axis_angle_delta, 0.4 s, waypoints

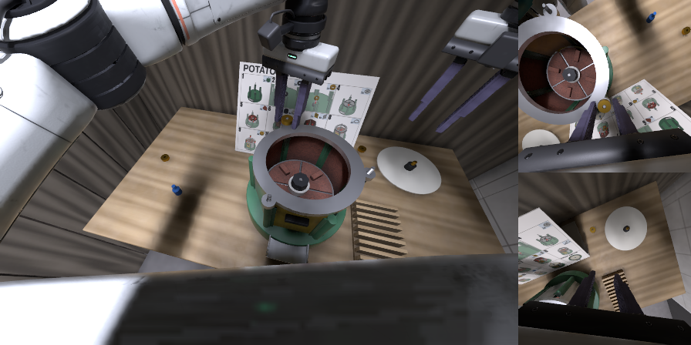R 427 -389 277, 0 0 -100, -73 -68 0, 44. L 495 -93 236, 0 0 -100, 61 79 0, 38. Base. Head -3 56. Camera 141 -4 524, 56 -3 -83, -5 -100 0

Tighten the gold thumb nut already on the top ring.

right position: 0.0 0.0 0.0
left position: -0.1 0.0 0.0; rotation: 0.00 0.00 1.00 45.6
head: 0.1 0.0
